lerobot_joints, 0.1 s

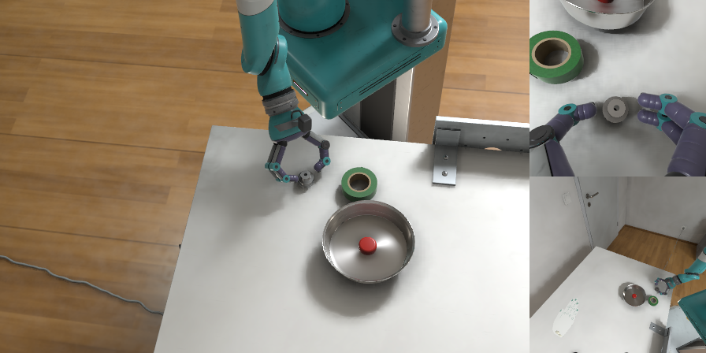R joints -33 35 145 -28 -55 91, 291 287 19, 17 71 -68, 98 -8 16, 39, tips 0 -28 109, 10 26 109, -10 26 109. Torso joints 505. Camera 692 915 1181, -25 -49 -84, -81 57 -9
{"j1.pos": -33.3, "j2.pos": 34.7, "j3.pos": 145.5, "j4.pos": -28.3, "j5.pos": -54.8, "j6.pos": 91.4, "grip.pos": 37, "thumb_x.pos": 0.0, "thumb_y.pos": -27.9, "thumb_z.pos": 108.8, "index_x.pos": 9.7, "index_y.pos": 25.5, "index_z.pos": 109.0, "middle_x.pos": -9.7, "middle_y.pos": 25.8, "middle_z.pos": 108.9, "t1.pos": 504.9}

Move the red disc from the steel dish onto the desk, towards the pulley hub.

{"j1.pos": -35.3, "j2.pos": 28.2, "j3.pos": 145.2, "j4.pos": -31.9, "j5.pos": -48.0, "j6.pos": 95.3, "grip.pos": 36, "thumb_x.pos": 0.0, "thumb_y.pos": -27.2, "thumb_z.pos": 107.8, "index_x.pos": 9.7, "index_y.pos": 25.3, "index_z.pos": 108.9, "middle_x.pos": -9.7, "middle_y.pos": 25.7, "middle_z.pos": 109.0, "t1.pos": 505.0}
